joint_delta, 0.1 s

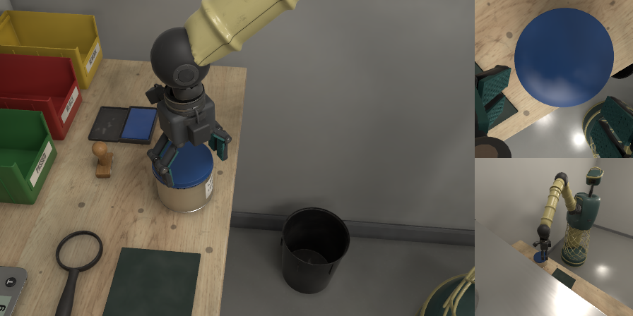R joints 146 28 -20 85 -12 -54 71, 717 -658 130, 0 1 -100, -99 11 0, 100. Torso joints 609. Camera 1009 -193 763, -43 -50 -75, -77 64 1

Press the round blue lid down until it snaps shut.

R499512493481498488486469
